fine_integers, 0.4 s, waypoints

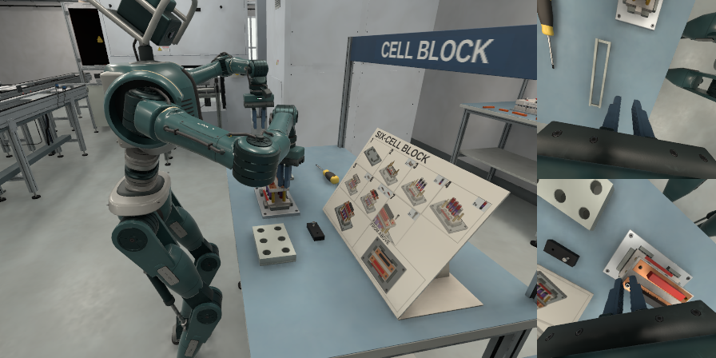R 402 -157 96, 0 0 -100, -74 67 0, 12. L 375 160 201, 0 0 -100, -100 0 0, 20. Base. Camera 208 -950 484, 16 89 -42, 98 -18 -1
40155,-15682,9646,12689,-28690,34,1190,37478,15979,20146,22224,-22203,4,2002,0,0,0

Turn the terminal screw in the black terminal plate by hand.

40494,-15826,9653,24339,-19814,69,1189,37493,15963,20135,22213,-22204,0,2002,-10,7,-4
